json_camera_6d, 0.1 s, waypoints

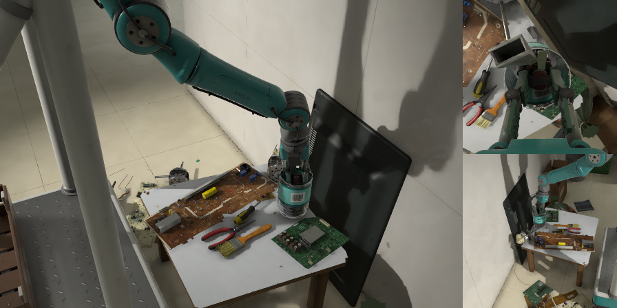R 176 58 1281, 14 69 71, 98 0 -19, 29. Camera 953, 0 -80 -61
{"arm": {"position": [0.176, 0.058, 1.281], "rotation": [0.133, -0.728, 0.673, 0.981, -0.001, -0.195], "gripper": 0.029}}

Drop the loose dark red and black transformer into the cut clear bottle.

{"arm": {"position": [0.175, 0.058, 1.279], "rotation": [0.137, -0.728, 0.672, 0.980, 0.003, -0.197], "gripper": 0.000}}
